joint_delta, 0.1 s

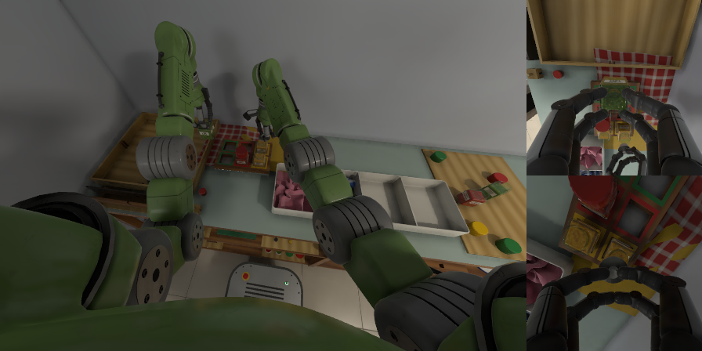R joints -26 63 12 30 131 132 127, 646 80 122, 0 -1 -100, 86 51 0, 8, tips 18 -13 130, 18 12 131, -18 6 128, -18 -6 128. L joints 13 30 80 7 112 157 -79, 592 314 212, 1 0 -100, 100 2 1, 19, tips 19 17 145, 18 -18 146, -18 -17 146, -18 16 146. Torso joints 670. Base. Head 9 57. Camera 105 13 663, 53 8 -84, 15 -99 0

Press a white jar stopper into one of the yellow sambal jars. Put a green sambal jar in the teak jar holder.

R500518469504519475551492t500506497i500490494m500495497r500505497 L499500503498499501499485t499489496i502517493m502513495r502485495 B500500500 E501500
